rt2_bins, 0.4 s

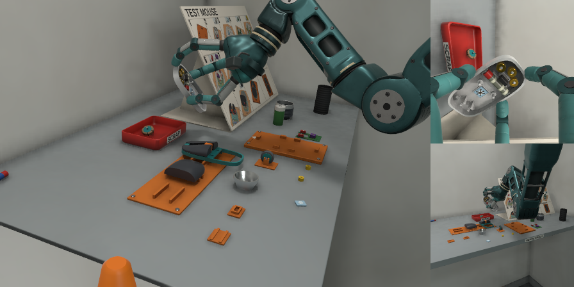R 439 -422 138, 75 -48 -45, 4 -64 76, 64, tips 0 -48 152, 36 21 153, -27 16 154. Base. Camera 633 317 307, -31 -87 -38, -95 30 8

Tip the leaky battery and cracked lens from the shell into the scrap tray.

0 149 112 125 166 104 95 169 128 128 128 128 128 128 128 128 128 128 128 128
